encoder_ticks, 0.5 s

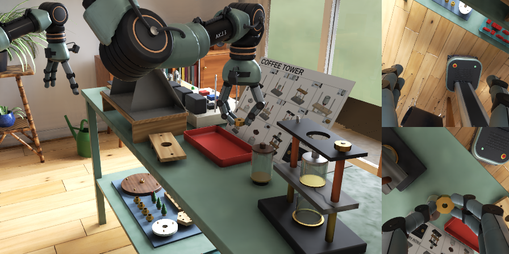R joints 7 32 91 32 -98 -109, 453 -416 209, 0 1 -100, -34 94 1, 20, tips 0 -21 145, 12 16 146, -12 15 146. L joints -4 0 111 0 -106 90, 390 239 194, 0 0 -100, 0 -100 0, 126, tips 0 75 145, 12 -74 147, -12 -74 147. Torso joints 941. Base. Camera -308 -890 525, 72 59 -36, 63 -77 0
2131,2408,3088,2414,928,807,20,0,-21,145,12,16,146,-12,15,146,2001,2052,3305,2051,837,3073,126,0,75,145,12,-74,147,-12,-74,147,941,0,0,2048

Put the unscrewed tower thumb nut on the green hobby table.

2117,2262,3049,2264,980,1030,5,0,-9,141,12,6,142,-12,6,143,2001,2052,3305,2051,838,3073,126,0,75,145,12,-74,147,-12,-74,147,941,0,0,2048
